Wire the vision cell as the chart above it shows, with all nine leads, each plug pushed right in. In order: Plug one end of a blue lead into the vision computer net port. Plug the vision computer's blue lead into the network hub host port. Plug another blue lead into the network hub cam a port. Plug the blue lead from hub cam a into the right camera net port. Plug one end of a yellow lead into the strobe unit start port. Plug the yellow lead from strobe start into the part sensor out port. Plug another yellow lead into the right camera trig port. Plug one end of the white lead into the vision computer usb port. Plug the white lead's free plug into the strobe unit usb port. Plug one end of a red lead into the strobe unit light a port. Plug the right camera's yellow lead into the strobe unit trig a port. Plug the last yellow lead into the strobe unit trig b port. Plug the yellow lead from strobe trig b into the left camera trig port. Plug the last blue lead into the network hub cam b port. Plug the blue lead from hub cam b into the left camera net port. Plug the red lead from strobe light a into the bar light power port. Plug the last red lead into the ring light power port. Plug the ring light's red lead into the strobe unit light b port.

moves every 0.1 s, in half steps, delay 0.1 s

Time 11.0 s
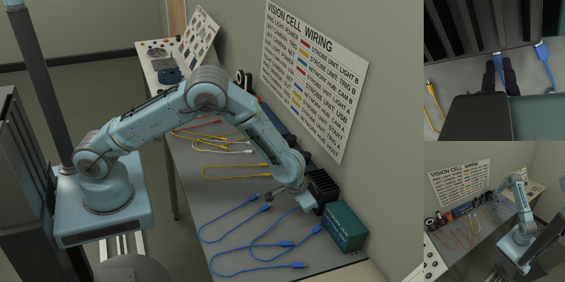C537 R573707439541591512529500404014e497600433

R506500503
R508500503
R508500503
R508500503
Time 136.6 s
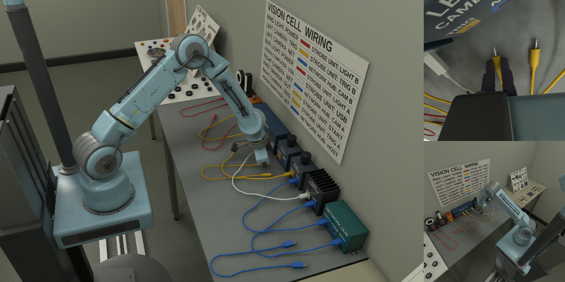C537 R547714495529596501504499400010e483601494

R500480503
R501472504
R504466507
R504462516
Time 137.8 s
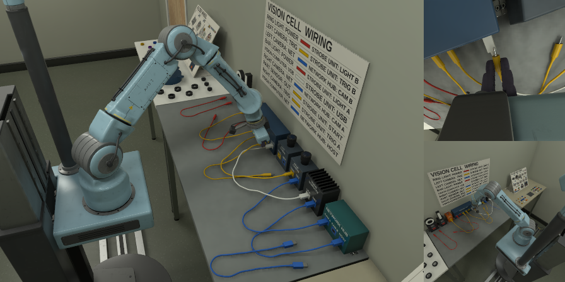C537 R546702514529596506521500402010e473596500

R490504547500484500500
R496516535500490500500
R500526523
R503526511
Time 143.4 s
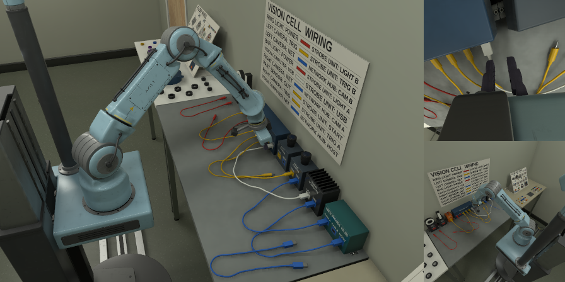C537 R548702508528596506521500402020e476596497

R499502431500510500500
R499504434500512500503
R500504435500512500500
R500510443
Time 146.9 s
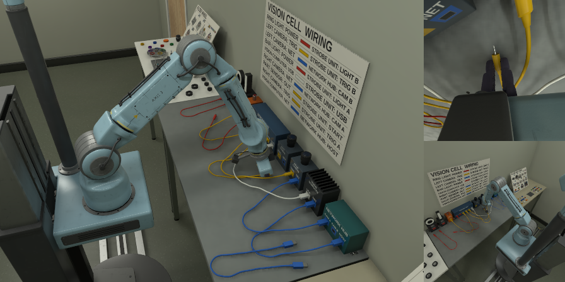C537 R548714481529596503509500400010e488597479

R500498500
R500494503
R500484506
R501478510500498500500
R503476520500496500500
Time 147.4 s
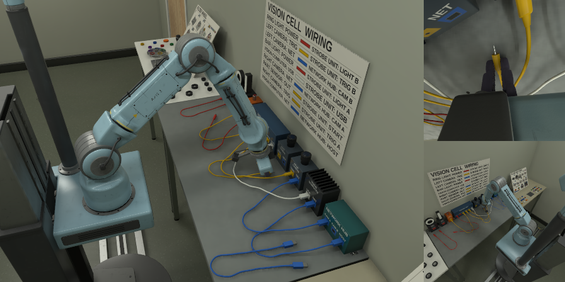C537 R548711482529596503510500400010e486595480

R505478528500494500500
R508486537500488500500
R510494541500482500500
R508500542500482500500
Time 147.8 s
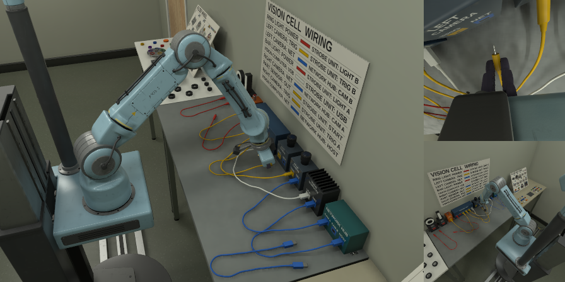C537 R549708489529596505516500401010e484595483

R507500541500484497500
R510500533500488497500
R511498523500492500500
R508500511500496500500
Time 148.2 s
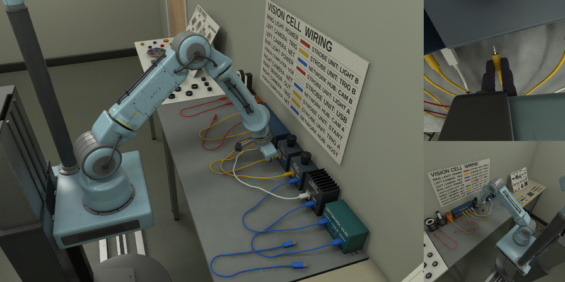C537 R551708497529595508527499404010e484597486

R506500506
R504500501
hold
R500500500
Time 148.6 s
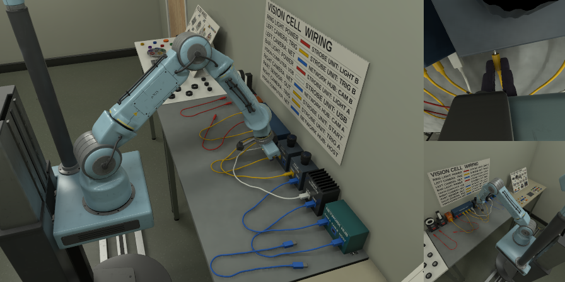C537 R552708498529595508528499404010e485597486

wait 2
R501500499501498501500e499502504
R503498497
R506498500
R507498501499500501500
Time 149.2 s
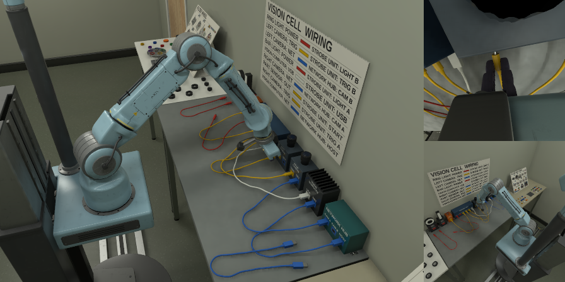C537 R553708498529595509529500404010e485598487

hold
R504498501500500500500
R506498500
R508500503
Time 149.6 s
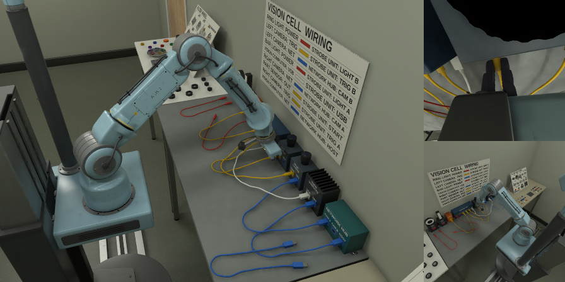C537 R554708498528596508529500404010e485599488

R510500501
R510498501
R511500503
R511500503
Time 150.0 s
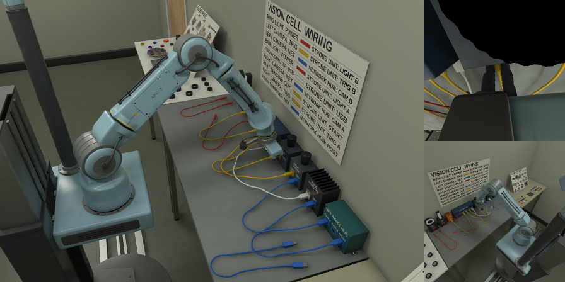C537 R555708498528596509529500404010e485599488

R510500501
R511500503
R516500504
R517500506
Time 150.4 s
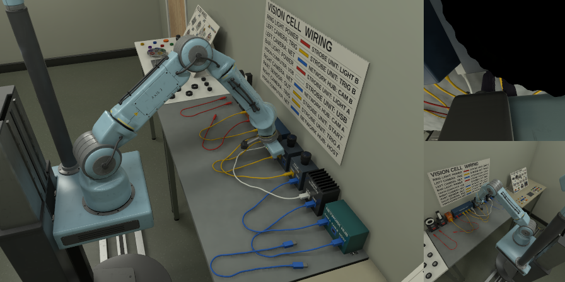C537 R556708499527596508529500404010e486600489

R514498503
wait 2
R510498501
R506498500
R503498500
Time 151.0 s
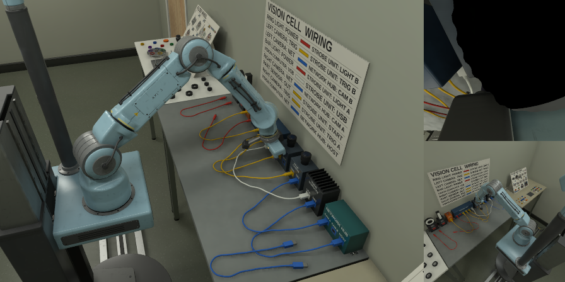C537 R557708499527596508529500404010e486601489

R499498499
hold
hold
R499498499500500500514
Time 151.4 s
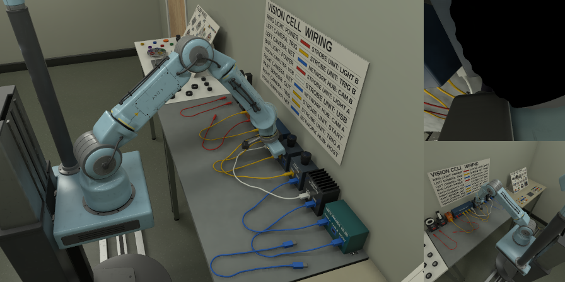C537 R557708499528596509529500404010e486600488

R500498500500500500507
hold
hold
hold
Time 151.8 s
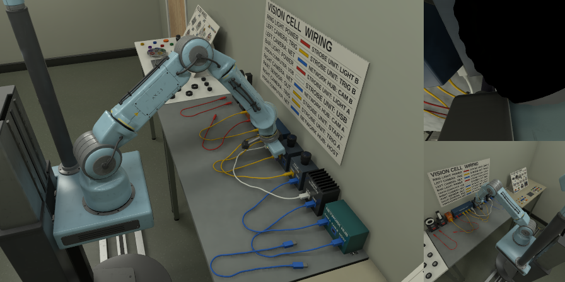C537 R557708499528596509529500404017e486600488

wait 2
R500496500
R499492499
R494482497
R492476494
R490472484
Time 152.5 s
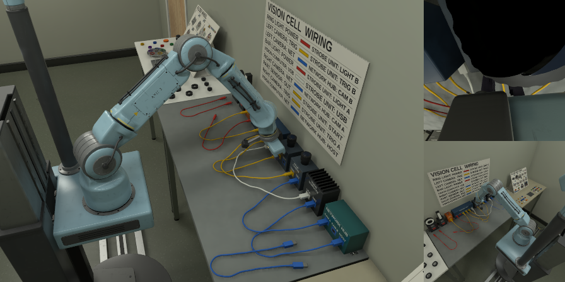C537 R556705498528596509529500404017e484598488

R492474472
R495482452
R498490438
R499492422
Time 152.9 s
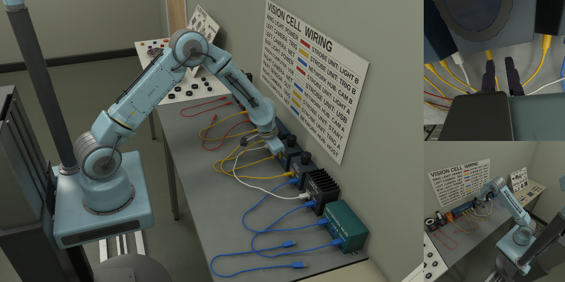C537 R555700491528596509529500404017e483593481

R499492414
R501496409500504500500
R502498408500508500504
R503502407500508500500
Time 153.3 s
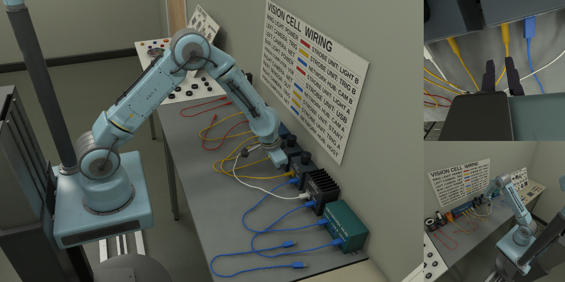C537 R554699472528596508527500404017e486589467

R503504407500508500500
R505504405500510500500
R503504404500510500500
R503506404500510500500
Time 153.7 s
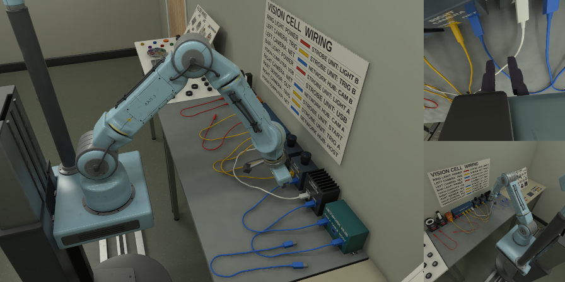C537 R555700454529596506521500402021e487589457

R503508401500510500500
R503506404500510500500
R502504405499508499500
R502504402499508499500
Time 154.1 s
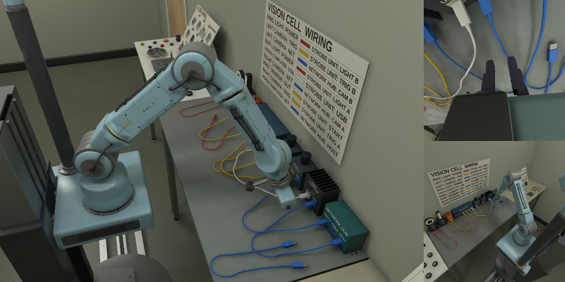C537 R556701430529596504513500401021e490590440

R502506405501510499500
R503508407501510499500
R503508412500508500505
R502508419500508500500
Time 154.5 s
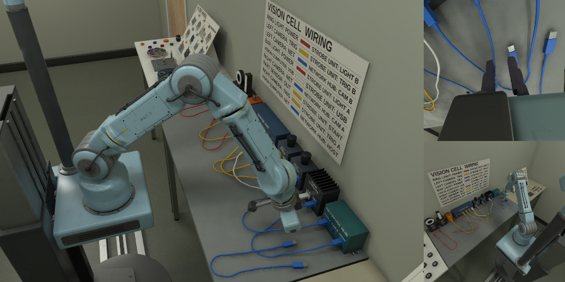C537 R556702412530595503507500400021e490592430

R502508431500508500500e507516470
R500510441500506500497
R500516455
R500516463
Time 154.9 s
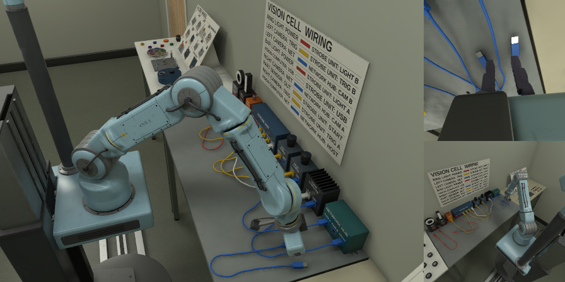C537 R556704396530595501502500400026e491596422

R502514473
R500510483
R499506490
hold
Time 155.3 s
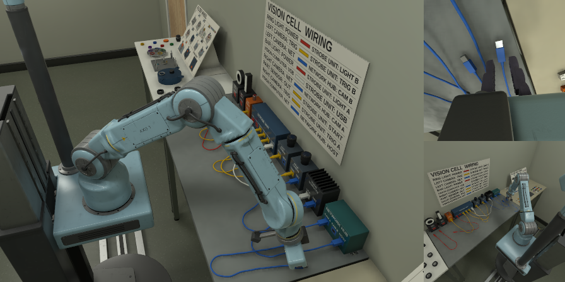C537 R556707390530595501502501400023e492599417

hold
R500500500
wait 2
R500502500
R503506500
R504510501499502499500
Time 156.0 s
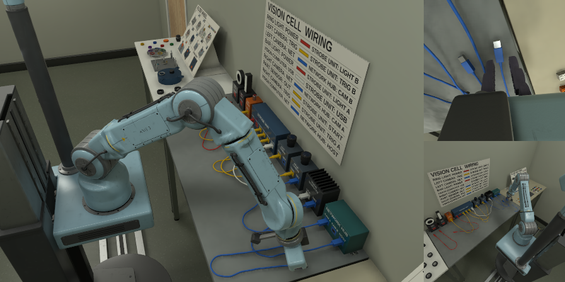C537 R556708389530595501502500400023e492599417

R504512501
R504516501
R504520499
R503518500
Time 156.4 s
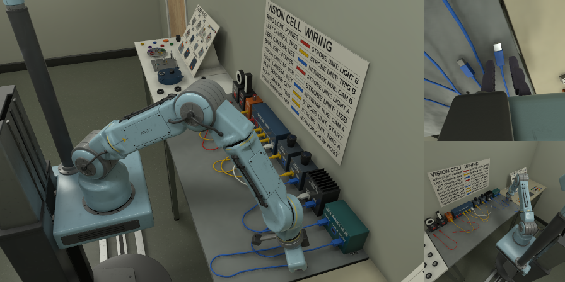C537 R557710390531595500501500400023e494601417

R501514501
R501510501
R500506500
hold
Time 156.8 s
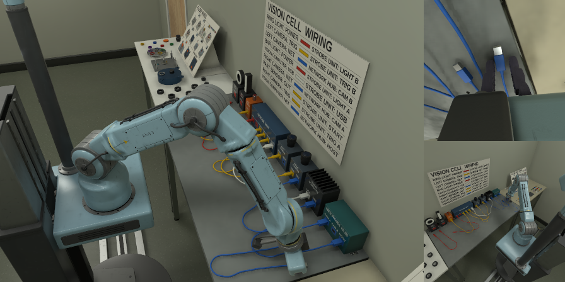C537 R557714390531595500501500400023e495603416

hold
R500500500500500500477
hold
hold
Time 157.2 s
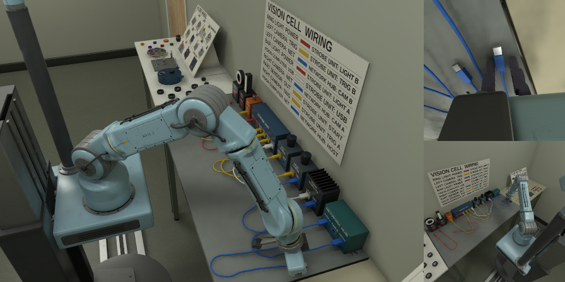C537 R557714390531595500501500400021e495603415

hold
hold
hold
hold
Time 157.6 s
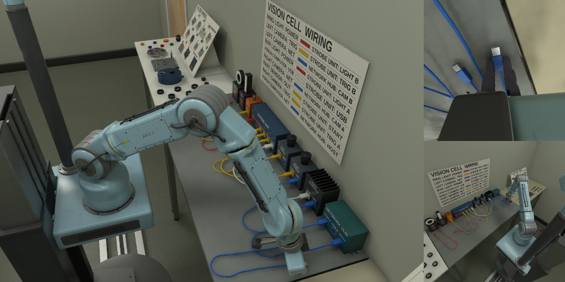C537 R557714390531595500501500400014e495603415

hold
R501496499
R503492500
R504486501
R508480503
